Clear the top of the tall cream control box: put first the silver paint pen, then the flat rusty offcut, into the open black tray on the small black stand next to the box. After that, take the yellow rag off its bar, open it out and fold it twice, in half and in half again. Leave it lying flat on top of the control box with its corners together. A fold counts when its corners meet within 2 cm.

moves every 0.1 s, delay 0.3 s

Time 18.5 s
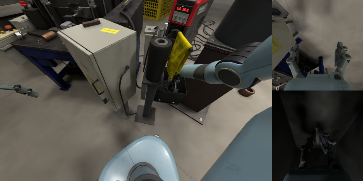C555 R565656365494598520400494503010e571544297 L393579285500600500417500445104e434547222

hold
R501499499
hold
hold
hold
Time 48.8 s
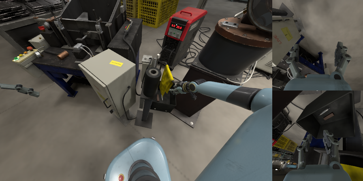C555 R571647352481582554437532429038e597546264 L392580287500600500417500445104e433545223

R498502487509490494500
R498501490506493496500
R500500493504495496500
R499501494504496497500
R497501494504496497500
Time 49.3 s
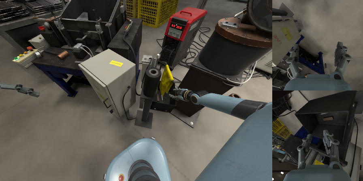C555 R571649344478574564458552426038e596547257 L392580287500600500417500445104e433545223

R498500493504495496500
R499500489507493494500
R497500484510491491500
R496499481512490489500
R495498482512490489500
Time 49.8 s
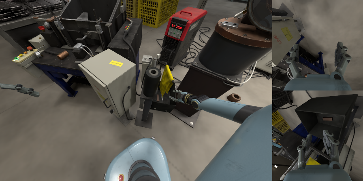C555 R570649340477569568470561427038e596547253 L392580287500600500417500445104e433545223

R495499481511490489500
R495498482512490489500
R494497482512491488500
R494497482512492488500
R493496482511492487500
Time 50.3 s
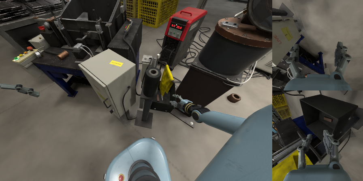C555 R568649330477558578497580440038e593548245 L392580287500600500417500445104e433545223

R493495483511492487500
R493494484512493487500
R492494484512494487500
R491494486511494486500
R491493487511495486500
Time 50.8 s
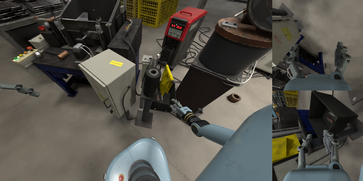C555 R564646320478544587528588462038e588549238 L392580287500600500417500445104e433545223

R491492488512496486500
R490491489512496486500
R489490492511496486500
R489490494511497486500
R488490496511498485500
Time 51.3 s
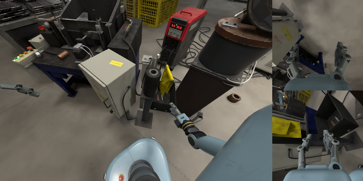C555 R559642314480532593551584482038e582550234 L392580287500600500417500445104e433545223

R488489497511498485500
R488488500512499485500
R488488502512500485500
R487487505511500485500
R486486507511501485500
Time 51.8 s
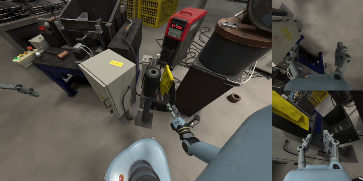C555 R553637312484517597574568500038e575552233 L392580287500600500417500445104e433545223

R487486509511502485500
R488487510510502486500
R492492506506501491500
R497497502
hold
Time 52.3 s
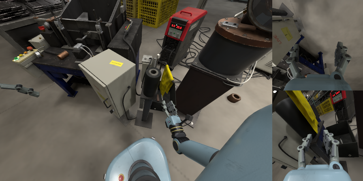C555 R546629315489501599590543510038e568554237 L392580287500600500417500445104e433545223

R500499500
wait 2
R500500511500500500497
R499500522500500500494
R498499529
R499500529500499499496
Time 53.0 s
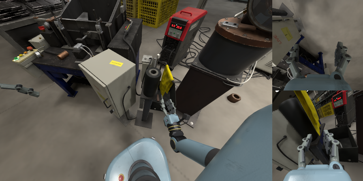C555 R545629316489500599591541510037e567554238 L392580287500600500417500445104e433545223

R500499529
R500500529500500499500
R500500528
R500500527499500499500
R499500522499500499500
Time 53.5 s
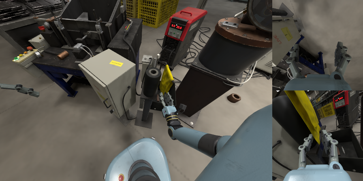C555 R545629332488499599591540511028e566556249 L392580287500600500417500445104e433545223

R499499517
R500499510500501499500
hold
R500500500500500500500
R499500499500500500473
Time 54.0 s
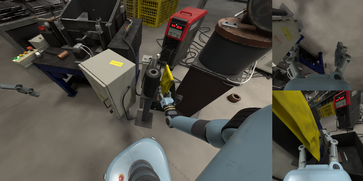C555 R544628344488500599592538511028e564556257 L392580287500600500417500445104e433545223

hold
hold
hold
hold
hold
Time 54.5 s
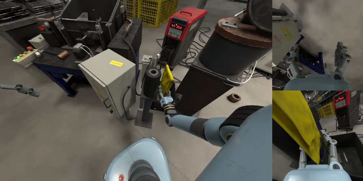C555 R544629344489500599592538510008e563556258 L392580287500600500417500445104e433545223

hold
hold
hold
hold
hold
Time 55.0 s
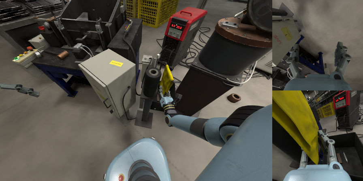C555 R544629344489500599592538510002e564556258 L392580287500600500417500445104e433545223

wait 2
R501498489499500503500
R502497477499500507500
R503496465498501511500
R503494462498501513500
R502493464498502515500
R502493470498502516500
R502493476497502516500
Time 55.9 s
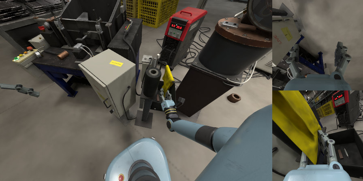C555 R545627333490502599587549508002e569555243 L392580287500600500417500445104e433545223

R503493480497501516500
R503494481498501516500
R502494482498502516500
R502494484498502515500
R502495487498502513500
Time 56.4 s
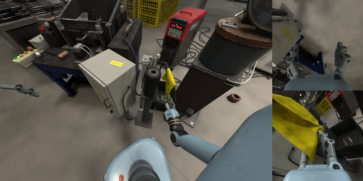C555 R547623318492505600567574502002e573551229 L392580287500600500417500445104e433545223

R502496491499501509500
R501497494499500505500
hold
R500500499500500501500
hold
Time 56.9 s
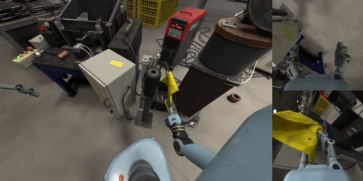C555 R548621312493506600551586498002e575548223 L392580287500600500417500445104e433545223

hold
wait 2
R500499500
R500496500e499497500 L500496500e500497500
R500491500e499492500 L500491500e500491500
R500485500e499486500 L500485500e500485500
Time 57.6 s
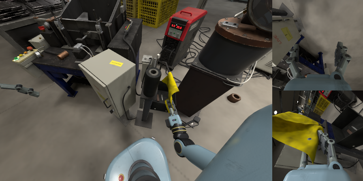C555 R548621312493507600550586498002e575548222 L392580287500600500417500445104e433545223

R500480500e500481499 L500480500e500480500
R500476500e501478497 L500475500e500478500
R500475500e502478496 L500474500e500478501
R500477500e501479498 L500477500e500479500
R500479500e500480500 L500479500e500479500
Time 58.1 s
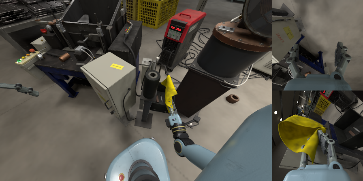C555 R548620312493507600550586498002e575549222 L392578287500600500417500445104e433546223

R500480499e499480500 L500480500e500479499
R500479500e500480500 L500479499e500479499
R500478500e500479499 L500479499e500479500
R500479500e500479499 L500479500e500479500
R501481499e499480501 L500481500e501480500
